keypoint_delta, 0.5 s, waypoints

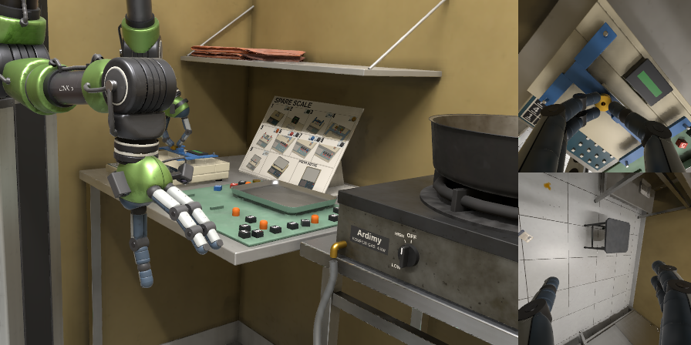R -99 275 691, 45 81 -38, 62 -59 -53, 126, tips 0 -75 146, 12 74 147, -12 74 147. L -267 314 1835, -1 100 1, 99 1 -17, 10, tips 0 14 144, 12 -14 146, -12 -13 146. Base. Camera 423, 1 21 98, 100 -5 0

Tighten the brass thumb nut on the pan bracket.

R500499501t500500500i500500500m500500500 L498495501494500475515501522t500501500i500500500m500499500 B500500500
